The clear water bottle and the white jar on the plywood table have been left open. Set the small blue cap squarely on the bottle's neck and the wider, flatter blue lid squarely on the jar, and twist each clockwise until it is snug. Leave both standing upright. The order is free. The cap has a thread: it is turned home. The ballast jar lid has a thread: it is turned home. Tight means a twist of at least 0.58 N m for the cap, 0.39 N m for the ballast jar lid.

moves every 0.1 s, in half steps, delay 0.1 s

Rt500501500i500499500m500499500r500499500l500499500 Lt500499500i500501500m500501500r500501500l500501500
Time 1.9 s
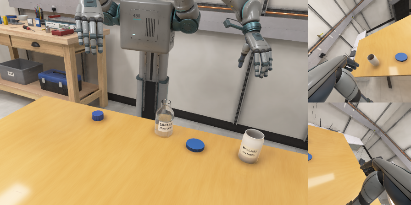C527 R458542424500600500525500403093t515490622i521603619m504605623r487605619l472601598e417479525 L590564457499600500475499597093t515510622i521397619m504395623r487394619l472398598e517475507

R495514509500488500500t500512500i500489503m500488500r500488500l500492504 L486510498498498508500t500496501i500502501r500504500l500502501
R489538526500468500500 L464524496492496521500t500484502i500507502m500504501l500502501
R482564545500448500500t500511500i500492502m500489500r500490499 L440542492489494532500t500494501i500502501m500502500
R476582558500432500500i500495501r500497499l501496502 L422554491487492542500t500483501i500507502m500505501
R474594564500422500500t500502500i500496501m500499500r500498500 L411564490484492550500t500500499i500501500m500501500
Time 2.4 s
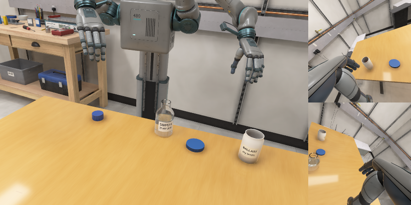C527 R456552431500600500551500414075t515502622i521593622m504592623r488593619l472594602e407484526 L580570456482598495472500596085t515500624i521401620m504398623r487398619l472401599e519474507

R474596565501420498500t500507500i500494501m500499500 L410566488484492552500t500489499i500506501m500504500
R476596566502420499500t500501500i500499500 L412568489482492551500t500512498i500496499m500499499l500501501
R476594566502420501500i500501500r500499500 L409568490482492551500
R476596566502420501500e469584494 L407568491480492551500l500500501
R476596564502420499500e480580490 L409568490480490551500
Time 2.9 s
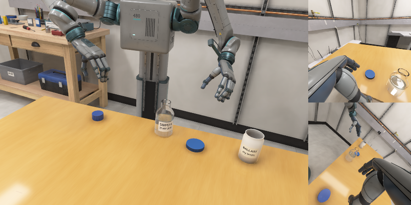C527 R449577449499600499596500470070t515505622i521590623m504591623r488591619l472591603e386509526 L554587453441577478464500593088t515503622i521401620m504399623r487398619l472401600e536476499

R479596554502424499500e497564481 L416568488479490546500
R486592538500428500500e512552470 L424566483480492542500
R494582523502438501500 L439558481482492537500
R499568510502452501500 L455548482486494529500
R501540502500472500500 L474530489491496518500
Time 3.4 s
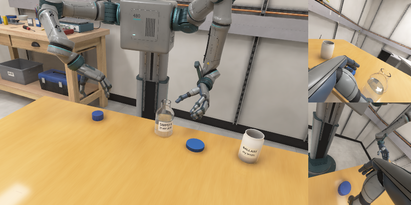C527 R445601460500600500594500534071t515505622i521590623m504591623r488591619l472591603e386526521 L533603448420545461456500590091t515506622i521400620m504399623r487398619l472401600e561498483

R499518502
R499502502500498500500
hold
hold
Rt500499500i500501500
